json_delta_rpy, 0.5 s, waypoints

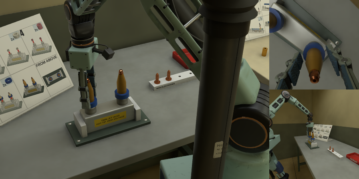R 465 289 133, -1 0 -100, -92 38 1, 56. Base. Camera -476 335 775, 82 -17 -55, -21 -98 -2

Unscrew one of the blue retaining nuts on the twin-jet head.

{"arm": {"position": {"x": 0.3, "y": -0.7, "z": 0.0}, "rotation": {"roll": -0.5, "pitch": -0.6, "yaw": -42.2}, "grip": 0.26}}
